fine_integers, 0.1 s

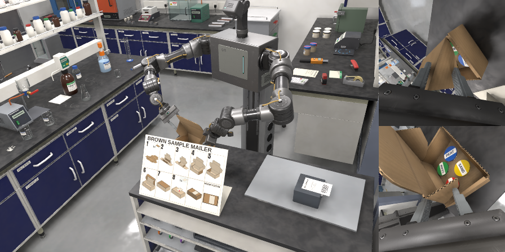R 494 -84 1030, -22 65 -73, 81 -30 -51, 46. L 486 113 1027, -16 -67 -72, 77 37 -52, 46. Base. Camera 1415 1117 1995, -53 -65 -54, -73 68 -9
49413,-8429,102959,-20709,-12039,-1930,4567,48631,11336,102748,12682,24486,-10744,4604,0,0,0

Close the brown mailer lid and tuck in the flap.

50006,-8327,102417,-20578,-11511,-1013,4541,49317,11338,102114,12489,25052,-11455,4569,1,1,0
